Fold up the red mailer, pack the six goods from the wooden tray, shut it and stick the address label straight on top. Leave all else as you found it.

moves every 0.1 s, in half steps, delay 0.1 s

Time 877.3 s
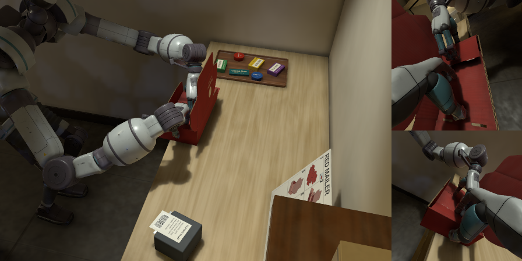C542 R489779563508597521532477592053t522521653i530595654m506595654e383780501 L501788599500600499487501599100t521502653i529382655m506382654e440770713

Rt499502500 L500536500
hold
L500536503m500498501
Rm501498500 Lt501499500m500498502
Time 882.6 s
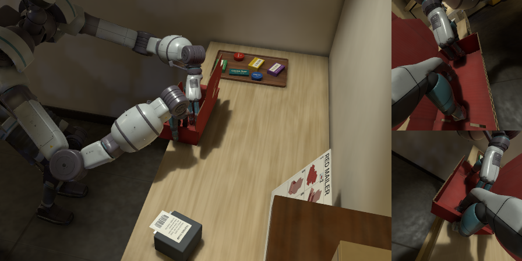C542 R486786559495599484533516593005t522545652i530570653m506571652e391772500 L501788599502600499488502599100t521502653i530382655m506382655e440770713

R505508504514500496500
R505508504514500496500
R505508504514500496500
R505510504514500496500
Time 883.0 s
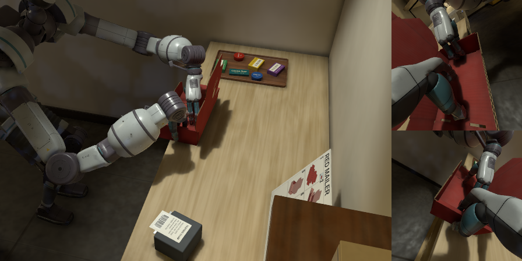C542 R486786559498600494533506594004t522545652i530569653m506571652e387775499 L501788599502600499488501599100t521502654i530382655m505382654e440770713

R506510505514500496500i499492497
R506510505515498495500
R505508504517498496500 Lt504500500m500490501
R506506502515500497500t501520493
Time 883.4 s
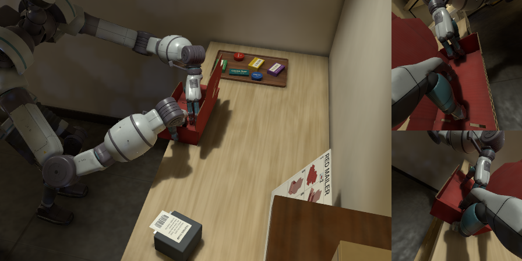C542 R486786559502600502533498594004t522545652i530569653m506571652e385777499 L501788599502600499488501599100t521502654i530382655m505382654e440770713

R504502501514500496500t502521492
R504498498515500495500 Lt504500500m500489501
R504498501507500498500
R505498504495500503500
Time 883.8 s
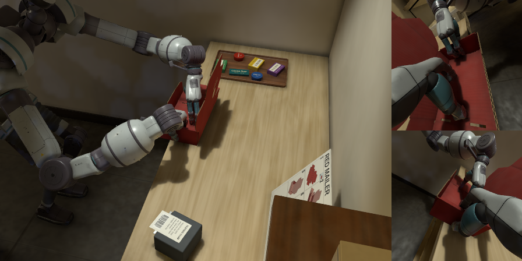C542 R486786558505599512533487594004t522545652i530570653m506571653e381780499 L501788599502600499487501599100t521502653i530382655m506382654e440770713

R506498508485500505500
R506498508482500506500 Lm499489501
R508498507483500507500 Lt503501500
R508500507482500508500
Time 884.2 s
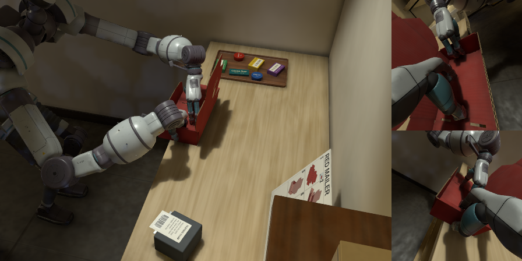C542 R486786559501600502533498594004t522546652i530570653m506572653e385776499 L501788599502600499487501599100t522502653i530382655m506382654e440770713

R508502507481500507500t502522492i500489496m501495499
R506502508481500507500
R506504508481500507500 Lm498490501
R506506505481500507500
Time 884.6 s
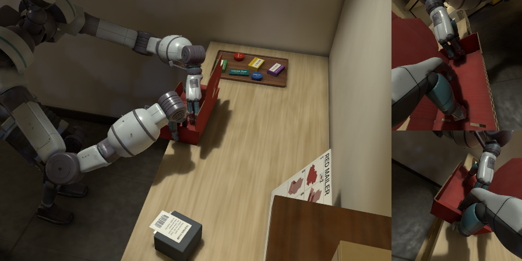C542 R486786559496599488533512594004t522545652i530569653m506571653e391772500 L501788599502600499487501599100t522502653i530382655m506382655e440770713

R505506504486500507500 Lm498489500
R506506502495500503500
R504506501i499491497m500497499
hold
